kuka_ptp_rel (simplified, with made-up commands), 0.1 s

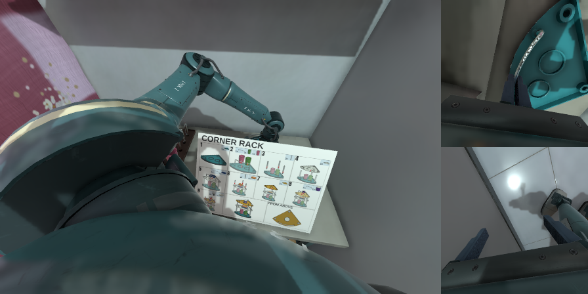R joints -15 25 -39 33 -133 9 -34, 32 -377 443, 1 -3 -100, -53 85 -3, 110. L joints 93 44 -125 88 -86 57 -3, 487 280 862, 0 0 -100, 71 71 0, 4. Torso joints 455. Base. Head 52 46. Camera 79 63 1384, 43 55 -72, 78 -62 0

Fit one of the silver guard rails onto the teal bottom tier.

L: PTP_REL {A1 -0.27, A2 -0.06, A3 -0.02, A4 -0.18, A5 -0.08, A6 -0.21, A7 -0.05}
L: GRIP(0.0)
